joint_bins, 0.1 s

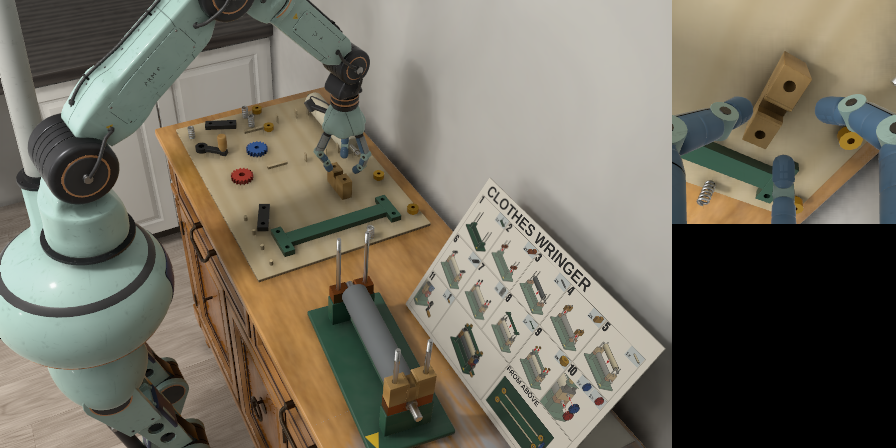R joints -9 42 91 -1 44 10, 544 84 81, -1 0 -100, 100 -1 -1, 51, tips 0 -33 146, 29 17 146, -29 17 146. Torso joints 322. Base. Camera -50 -1070 1061, 33 67 -67, 90 -44 1

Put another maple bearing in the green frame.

128 128 129 128 128 128 91 128 128 128 128 128 128 128 128 128 128 128 128 128
